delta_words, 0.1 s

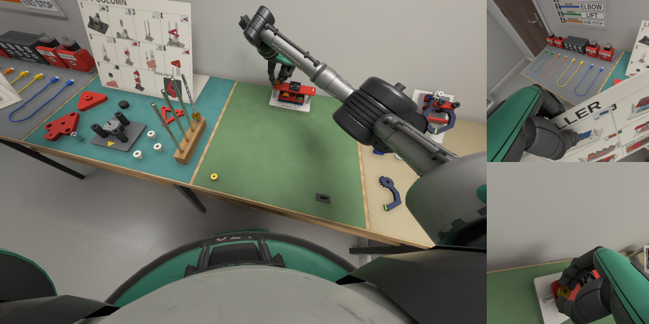R 130 378 562, 4 100 3, 86 -5 51, 14, tips 14 32 124, 24 60 125, 6 61 124, -10 42 56, -22 42 51. L -653 -9 171, 26 96 10, 68 -11 -73, 0, tips 15 -35 124, 20 -48 125, 4 -48 124, -12 -48 123, -28 -49 109. Base. Head -6 56. Camera 1314, 1 87 49, 100 -1 0

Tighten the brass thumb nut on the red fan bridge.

R right 0 tipnear 1 cw 13 close 14t503514496i499494498m500495498r500500500l501500501 L right 1 up 1 open 1t501479492i499517492m501505497r500501499l500499500
